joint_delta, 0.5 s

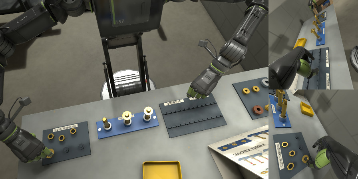R joints 54 71 -53 80 102 -61 -40, 510 -428 99, 0 0 -100, 77 64 0, 33, tips 15 13 124, 15 80 126, 7 43 74, -10 41 66, -22 39 59. L joints 99 68 -108 118 97 -44 -15, 420 203 123, 0 0 -100, -50 87 0, 19, tips 15 -23 124, 15 -71 125, 6 -43 74, -10 -40 65, -21 -39 60. Torso joints 439. Base. Camera 693 -129 786, -46 12 -88, 23 97 1

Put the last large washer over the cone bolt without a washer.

R491483464442529534433500t500499500m500500500r500500499l500500500 L502501501501501498500501t500500500i500500500m500500500r500500500l500500500 T499
